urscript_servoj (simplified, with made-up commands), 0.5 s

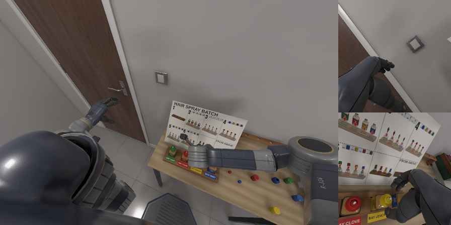R joints 10 74 -113 107 42 -99 136, 382 -40 132, -2 3 -100, 85 -52 -3, 47, tips 14 15 124, 24 77 126, 6 77 126, -10 41 62, -21 39 56. L joints 95 6 -18 114 78 -81 -58, 365 453 293, 71 1 -71, -71 -1 -71, 96, tips 15 12 123, 21 -106 124, 4 -106 125, -13 -107 122, -28 -104 102. Torso joints 733. Base. Camera 106 32 732, 62 26 -74, 39 -92 0
right: servoj([0.1830, 1.2903, -1.9670, 1.8682, 0.7289, -1.7254, 2.3817])
right: rq_move(130)
right: set_thumb([0.014, 0.015, 0.124])
right: set_index([0.024, 0.077, 0.126])
right: set_middle([0.006, 0.077, 0.126])
right: set_ring([-0.010, 0.041, 0.062])
right: set_little([-0.021, 0.039, 0.056])
left: servoj([1.6542, 0.1059, -0.3188, 1.9906, 1.3576, -1.4131, -1.0137])
left: rq_move(0)
left: set_thumb([0.015, 0.012, 0.123])
left: set_index([0.021, -0.106, 0.124])
left: set_middle([0.004, -0.106, 0.125])
left: set_ring([-0.013, -0.107, 0.122])
left: set_little([-0.028, -0.104, 0.102])
set_torso([0.733])
set_base([0.000, 0.000, 0.0000])

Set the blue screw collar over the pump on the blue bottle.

right: servoj([0.5510, 1.4700, -2.1077, 2.0740, 0.6348, -1.4665, 2.1836])
right: rq_move(132)
right: set_thumb([0.015, 0.016, 0.124])
right: set_middle([0.006, 0.077, 0.125])
right: set_ring([-0.010, 0.040, 0.066])
right: set_little([-0.021, 0.040, 0.059])
left: servoj([1.6549, 0.1051, -0.3183, 1.9900, 1.3582, -1.4138, -1.0152])
set_base([0.000, 0.000, -0.0001])
